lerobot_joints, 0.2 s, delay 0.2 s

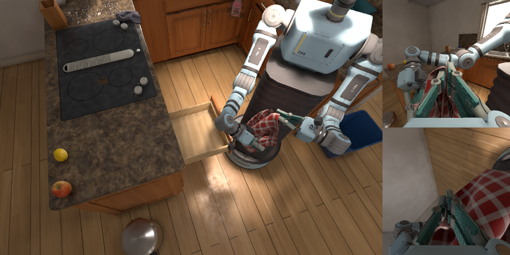R joints 49 1 55 56 -106 -134, 487 -34 1091, -13 79 -59, -56 -56 -62, 2. L joints 31 -3 95 88 -99 125, 395 -32 1233, -13 -99 -8, -99 13 -1, 3. Torso joints 503. Camera 923 -159 1970, -39 -20 -90, -45 89 0
{"right_j1.pos": 48.7, "right_j2.pos": 0.6, "right_j3.pos": 55.2, "right_j4.pos": 56.0, "right_j5.pos": -106.1, "right_j6.pos": -134.5, "right_grip.pos": 1, "left_j1.pos": 30.9, "left_j2.pos": -3.0, "left_j3.pos": 94.9, "left_j4.pos": 87.8, "left_j5.pos": -98.9, "left_j6.pos": 125.2, "left_grip.pos": 3, "t1.pos": 502.6}

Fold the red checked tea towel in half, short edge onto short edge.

{"right_j1.pos": 49.7, "right_j2.pos": 7.3, "right_j3.pos": 58.9, "right_j4.pos": 64.5, "right_j5.pos": -107.8, "right_j6.pos": -129.0, "right_grip.pos": 0, "left_j1.pos": 29.3, "left_j2.pos": -0.8, "left_j3.pos": 97.4, "left_j4.pos": 86.9, "left_j5.pos": -93.7, "left_j6.pos": 126.4, "left_grip.pos": 0, "t1.pos": 502.7}
